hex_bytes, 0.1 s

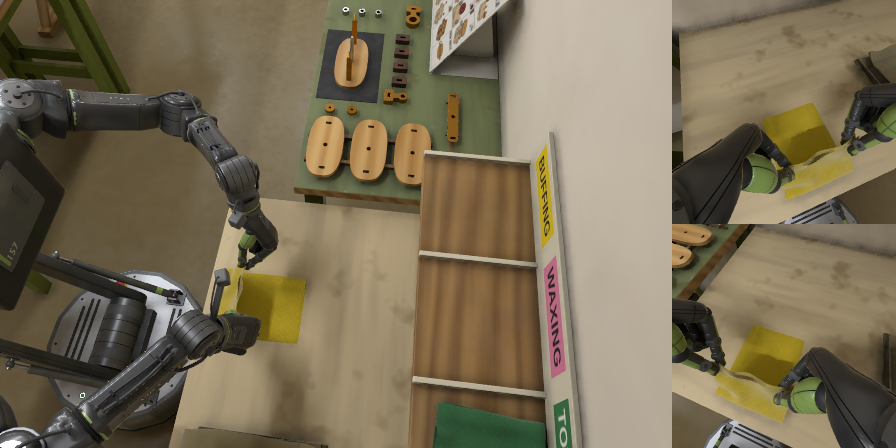R -218 1045 346, -39 78 49, 87 49 -10, 0, tips 14 40 126, 16 55 126, 6 45 62, -10 43 56, -22 42 51. L -201 1040 463, -49 79 -38, -87 -49 11, 0, tips 15 -39 125, 16 -53 126, 6 -45 63, -10 -43 56, -22 -42 51. Base. Camera 1145, 0 88 47, 100 1 0

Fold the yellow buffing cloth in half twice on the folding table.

7F0869811800800800FFF8008008008008008008008008008008008008008008007F178D818800800800FF7800800800800800800800800800800800800800800800800800800
